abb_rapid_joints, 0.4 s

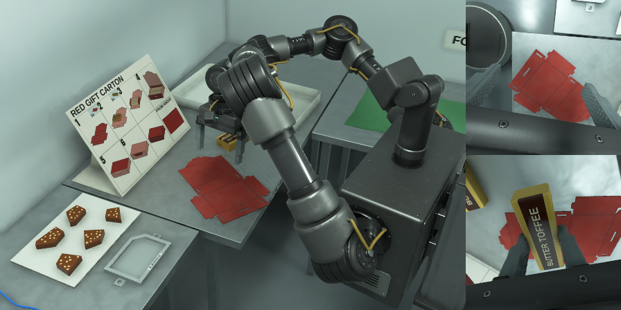R joints 116 21 -111 85 -69 28 78, 594 -148 118, 4 20 -98, -98 19 0, 38. L joints 142 0 -125 90 -68 52 -99, 497 91 236, -1 15 -99, 100 2 -1, 110. Torso joints 623. Base. Camera -154 959 1023, 46 -66 -59, -82 -57 -1
T_ROB_R: MoveAbsJ [116.1,21.1,-111.0,84.9,-68.6,28.1,78.1], vmax, fine, tool0;
T_ROB_R: g_MoveTo 38.4;
T_ROB_L: MoveAbsJ [142.4,-0.5,-125.3,90.0,-68.2,52.1,-99.1], vmax, fine, tool0;
T_ROB_L: g_MoveTo 110.0;
Set_torso [623.0];
Set_base [0.0,0.0,0.0];

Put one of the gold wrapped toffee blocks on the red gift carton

T_ROB_R: MoveAbsJ [114.3,12.7,-104.5,88.9,-68.8,22.5,100.1], vmax, fine, tool0;
T_ROB_R: g_MoveTo 27.9;
T_ROB_L: MoveAbsJ [134.8,-4.5,-130.9,79.7,-72.6,58.5,-66.3], vmax, fine, tool0;
Set_base [-0.1,0.0,0.0];
